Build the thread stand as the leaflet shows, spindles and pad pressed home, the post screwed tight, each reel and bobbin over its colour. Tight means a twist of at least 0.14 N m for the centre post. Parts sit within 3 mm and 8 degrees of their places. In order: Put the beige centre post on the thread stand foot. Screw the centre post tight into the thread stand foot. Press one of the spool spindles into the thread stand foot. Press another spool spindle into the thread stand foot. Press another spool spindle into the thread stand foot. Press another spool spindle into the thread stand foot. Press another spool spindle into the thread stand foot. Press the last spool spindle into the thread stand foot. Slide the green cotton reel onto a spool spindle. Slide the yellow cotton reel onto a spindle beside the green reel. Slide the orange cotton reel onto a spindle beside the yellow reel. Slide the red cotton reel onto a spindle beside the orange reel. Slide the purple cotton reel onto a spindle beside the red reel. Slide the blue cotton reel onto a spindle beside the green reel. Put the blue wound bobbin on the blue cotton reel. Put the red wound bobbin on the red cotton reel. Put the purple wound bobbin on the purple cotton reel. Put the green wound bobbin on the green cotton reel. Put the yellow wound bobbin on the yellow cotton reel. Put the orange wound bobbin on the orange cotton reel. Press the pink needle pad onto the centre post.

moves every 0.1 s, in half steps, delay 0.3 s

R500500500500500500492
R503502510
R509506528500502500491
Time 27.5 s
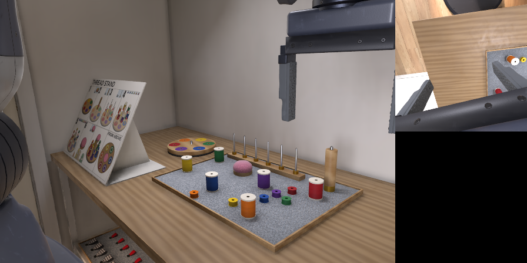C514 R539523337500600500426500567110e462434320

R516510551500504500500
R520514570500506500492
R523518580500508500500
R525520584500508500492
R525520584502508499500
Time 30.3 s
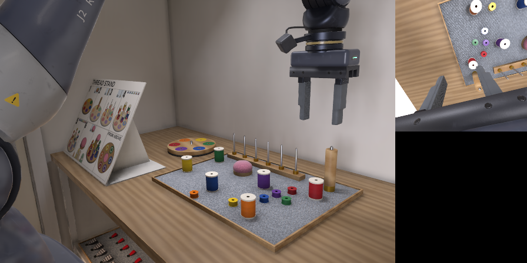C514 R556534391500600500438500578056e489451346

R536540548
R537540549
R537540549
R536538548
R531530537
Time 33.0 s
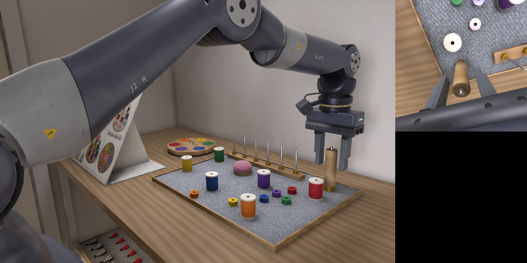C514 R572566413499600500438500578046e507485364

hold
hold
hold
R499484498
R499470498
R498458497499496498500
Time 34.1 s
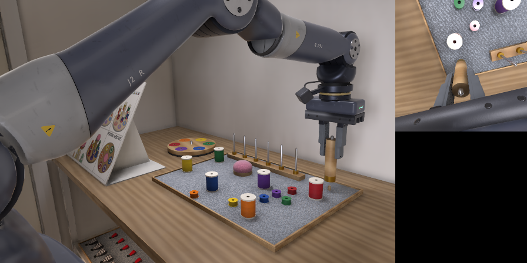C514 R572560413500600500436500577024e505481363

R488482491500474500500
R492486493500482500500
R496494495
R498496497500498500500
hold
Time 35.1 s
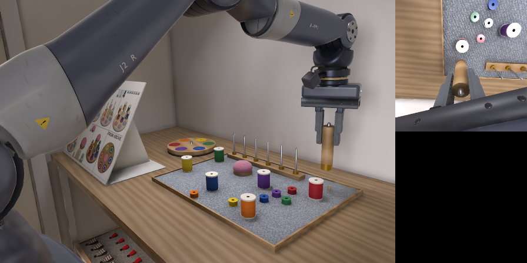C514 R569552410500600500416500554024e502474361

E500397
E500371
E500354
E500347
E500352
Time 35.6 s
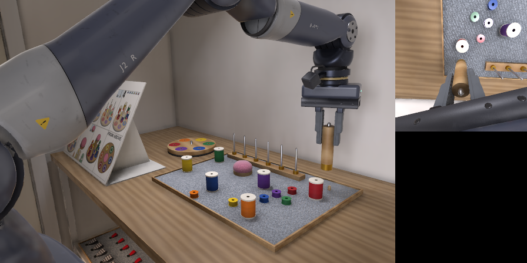C514 R569552410500600500416500554024e502474361

E500368
E501392
E501424
hold
hold
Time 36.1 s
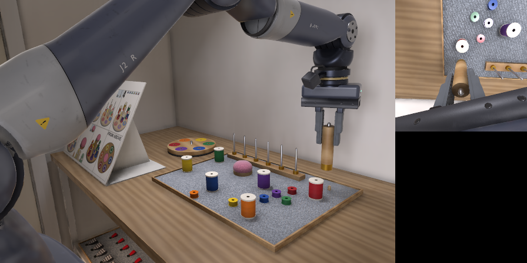C514 R569552410500600500416500554024e502474361

hold
hold
hold
hold
hold
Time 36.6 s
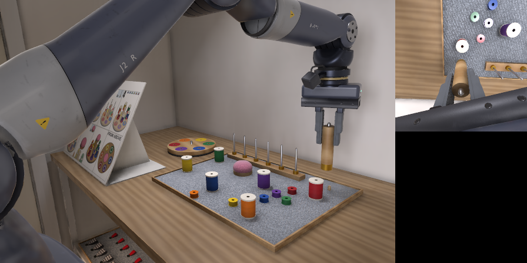C514 R569552410500600500416500554024e502474361

E498504
E494522
E487551
E479585
E472615
E467637
E464649
E464649
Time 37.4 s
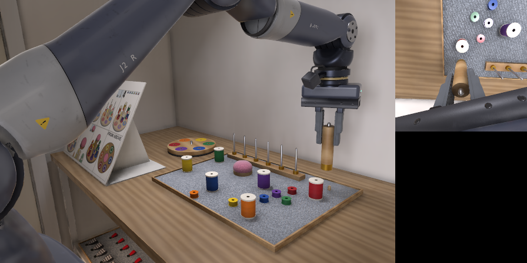C514 R569552410500600500416500554024e502474361

E467636
E472614
E480582
E489547
hold
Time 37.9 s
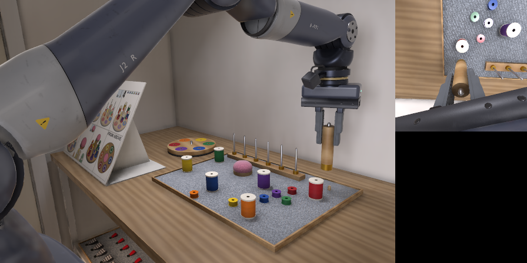C514 R569552410500600500416500554024e502474361

hold
hold
hold
hold
hold
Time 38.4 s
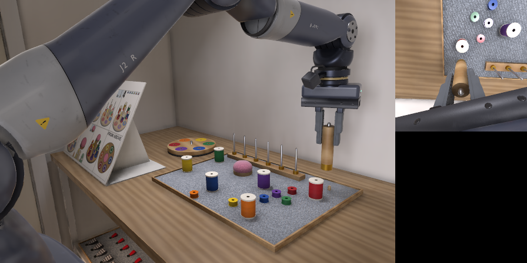C514 R569552410500600500416500554024e502474361

R498496499
R498486499e502490501
R498470499e502474501
R498456499e500462500
R498446499e500458500
R498452499e500460500
R500458497e502460501
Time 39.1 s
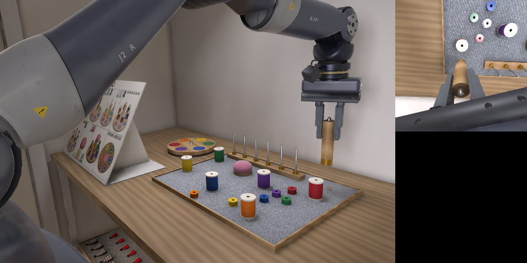C514 R569548410500600500416500554024e502471361

R500460497e502462501
R500458497e502462501
R498464499e502464501
R498478499e503470502
hold
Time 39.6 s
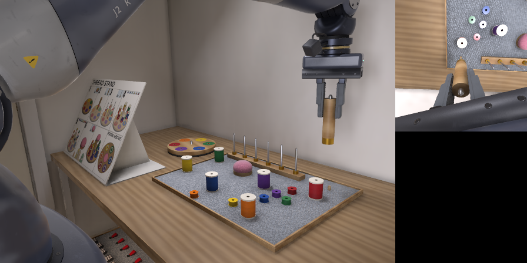C514 R569536410500600500416500554024e502460361

hold
hold
hold
hold
B500503500
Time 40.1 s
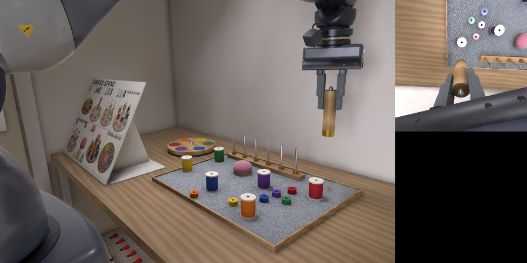C514 R569532410500600500416500554024e503454361

B502511500
B504522500
B506533500
B507543500
B508552500
B509559500
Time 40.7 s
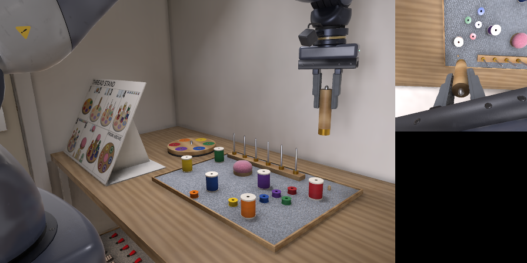C514 R566532414500600500416500554024e500454365

B510563500
B511564499
B511564499
B510562500
B509557500
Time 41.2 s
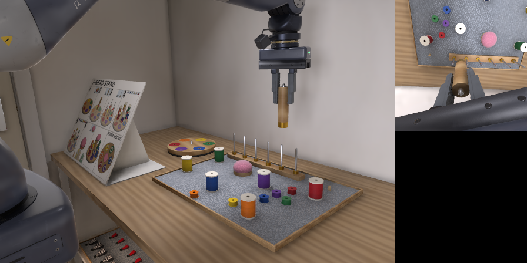C514 R548532437500600500416500554024e482454387

B508550500
B507543500
B505533500
B503522500
B502510500
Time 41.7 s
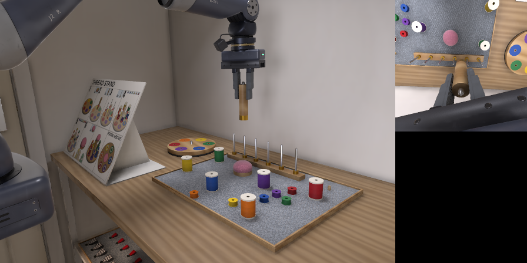C514 R528532462500600500416500554024e462454413

hold
hold
hold
hold
R495500504500492500500
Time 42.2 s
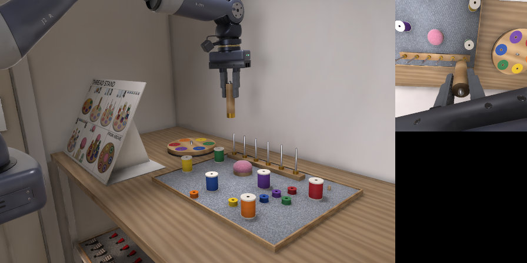C514 R522532470500600500416500554024e455454421

R490504510500484500500
R483506517500474500500
R479506522500466500500
R478506524500464500500
R480506525500464500500
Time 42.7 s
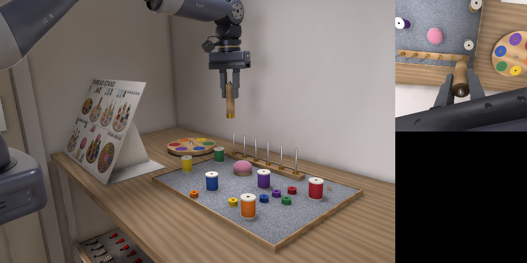C514 R521532471500600500414500550024e455454421

R477506525500462500500
R477506525501462498500
R477508525501462498500
R478506524500464500500
R478508524500464500500
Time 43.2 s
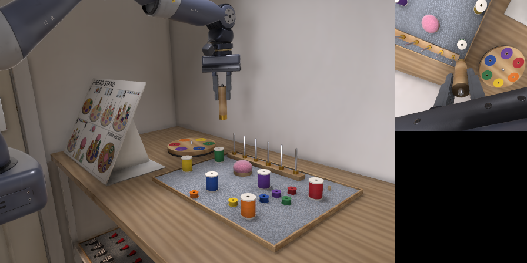C514 R515535478500600499402500518024e453455425

R478508524500462500500
R478506524502462501500
R477506525502462501500
R477506525500464500500
R480508525500464500500
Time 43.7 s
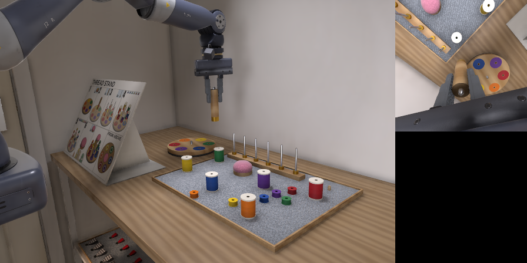C514 R510537485500600500402500483024e450456429

R478508526500462500500
R478508524500462500500
R478506524501464498500
R478506524501464498500
R481504519500470500500
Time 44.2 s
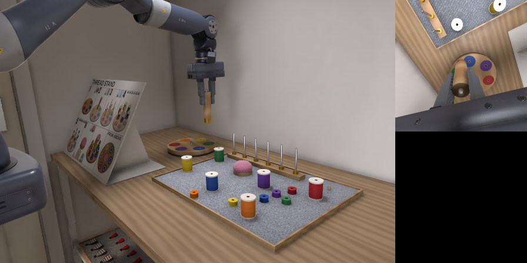C514 R504540492500600500414500450024e448459433

R488502513500480500500
R494502505500490500500
hold
hold
hold
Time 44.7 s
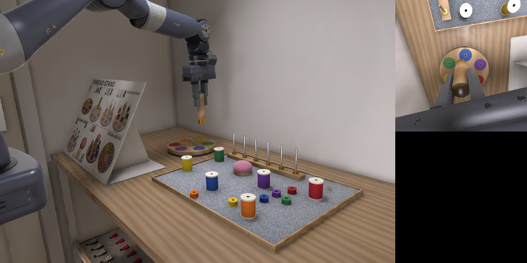C514 R499542498500600500432500427024e446461436

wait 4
R497500500500492500500
R495502504500484500500
R493506507500474500500
R489508509500468500500
R486508512500464500500
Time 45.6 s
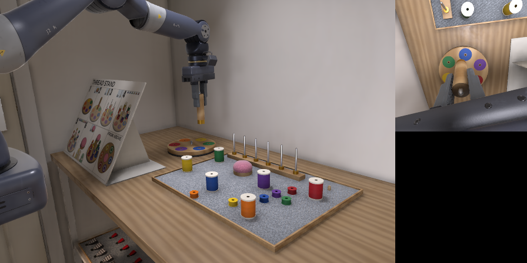C514 R499542499500600500435500424024e446461436

R486508512502464501500
R488510513502464501500
R488510513500464500500
R486508512500464500500
R488506513501464498500
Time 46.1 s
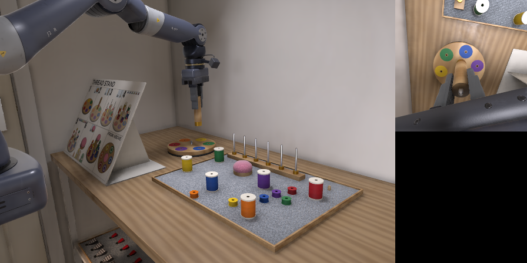C514 R496544502500600500459500409024e445463438

R488508513501464498500
R486508512500464500500
R486508512500464500500
R489510512500464500500
R490510510500464500500
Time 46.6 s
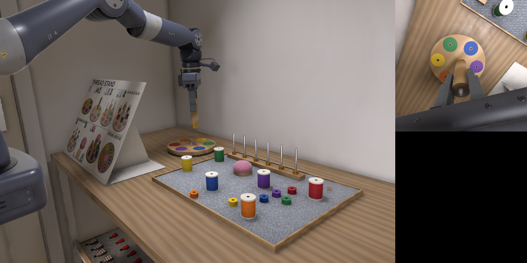C514 R493547506501600500489500401024e443465441

R489510509500464500500
R491514506500466500500
R495520504500466500500
R499524502500464500500
R500524500502464501500
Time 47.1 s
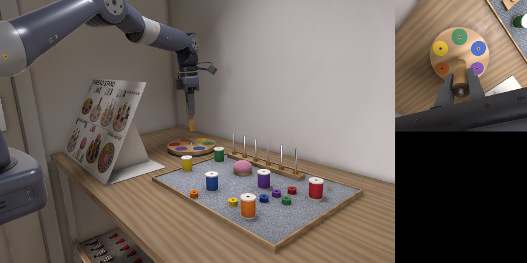C514 R490550510500600500523500403024e442468443

R500520497502472501500
R500514497500480500500
R500506497
R500500497500496500500
R500498497
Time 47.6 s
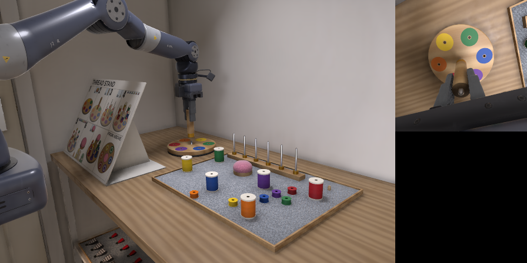C514 R489556511500600500553500415024e443472445

hold
hold
R500500497
R500504497
R500508497
R501510498
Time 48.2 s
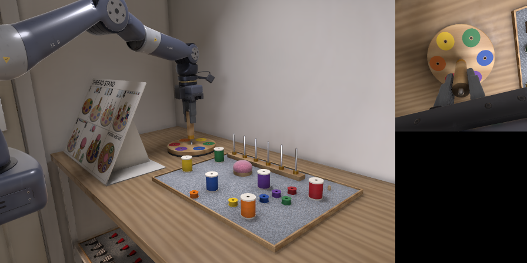C514 R489558511500600500559500419024e443473445

R501510498
R498510499
R498506499
R498504499
hold
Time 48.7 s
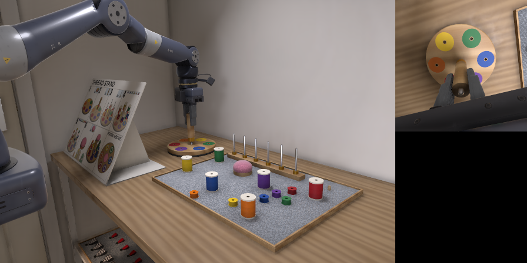C514 R489561511500600500559500419024e443474445

hold
hold
R501498498500500500504
R501500498
R501502498
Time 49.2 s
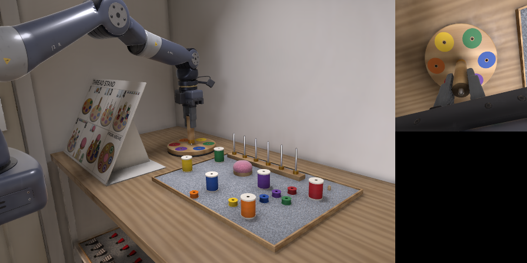C514 R489562511500600500559500419024e443475446

R501504498500506500500
R501506498500534500500
R501506498501566498500
R500506497501582498500
R500504497500586500500
R500504497500584500500
R500504497500586500500
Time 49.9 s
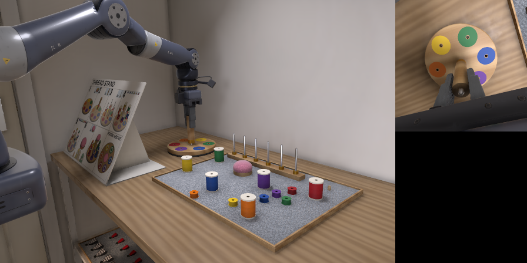C514 R489562511500600500544500410024e443475446

R500504497500584500500
R500504497500584500500
R500504497500584500500
R500504497500580500500
R500504497500550500500
